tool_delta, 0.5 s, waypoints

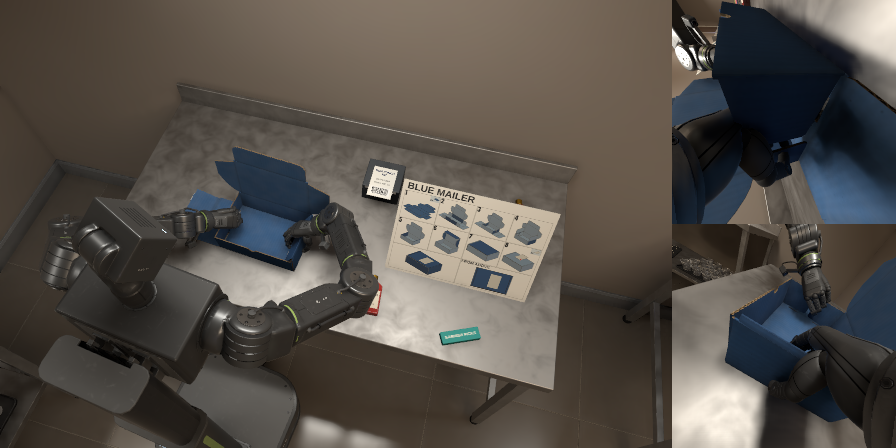R -118 1418 735, -16 97 -20, -94 -8 34, 34, tips 12 20 104, 18 65 105, 4 69 105, -11 69 102, -23 66 92. L -322 1415 848, 12 66 74, -99 -1 17, 0, tips 8 -28 92, 17 -38 88, 5 -38 53, -9 -36 47, -19 -36 42. Base. Camera 1444, 0 87 50, 100 0 0

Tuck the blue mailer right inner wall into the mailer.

R500494502514501504476t502520494i499485498m500493499r500496500l500495500 L505501505501495500500t509475482i503513490m500500500r500500500l501500500 B500500500
